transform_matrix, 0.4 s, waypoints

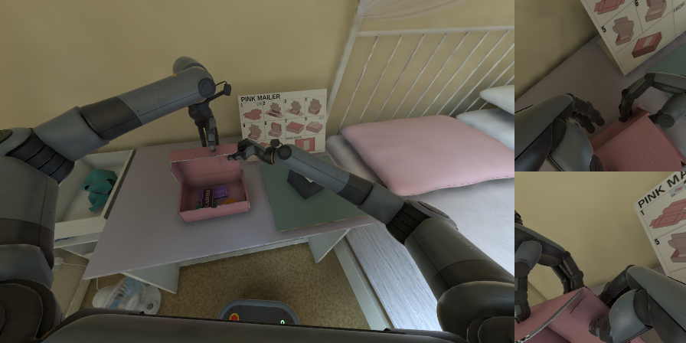R 592 126 932, -32 91 -26, 94 33 1, 4, tips 17 37 123, 24 56 124, 6 57 123, -14 58 120. L 575 177 984, -57 -16 -81, -78 -23 59, 68, tips 17 -4 123, 27 -89 125, 6 -89 124, -16 -90 121. Base. Head 3 48. Camera 129 4 1364, 67 4 -74, 5 -100 0
right matrix: -0.095 0.943 -0.319 0.592 0.245 0.333 0.911 0.126 0.965 0.008 -0.262 0.932; gripper: 0.004; thumb: 0.017 0.037 0.123; index: 0.024 0.056 0.124; middle: 0.006 0.057 0.123; ring: -0.014 0.058 0.120
left matrix: 0.276 -0.777 -0.565 0.575 -0.961 -0.228 -0.156 0.177 -0.007 0.587 -0.810 0.984; gripper: 0.068; thumb: 0.017 -0.004 0.123; index: 0.027 -0.089 0.125; middle: 0.006 -0.089 0.124; ring: -0.016 -0.090 0.121
base: 0.000 0.000 0.000
head: 0.052 0.839

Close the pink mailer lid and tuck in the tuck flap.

right matrix: -0.092 0.943 -0.318 0.593 0.246 0.331 0.911 0.126 0.965 0.006 -0.263 0.932; gripper: 0.000; thumb: 0.019 0.048 0.120; index: 0.024 0.053 0.122; middle: 0.006 0.053 0.121; ring: -0.014 0.056 0.119
left matrix: 0.276 -0.778 -0.565 0.571 -0.961 -0.228 -0.156 0.177 -0.008 0.586 -0.810 0.977; gripper: 0.069; middle: 0.006 -0.090 0.124
head: 0.055 0.838
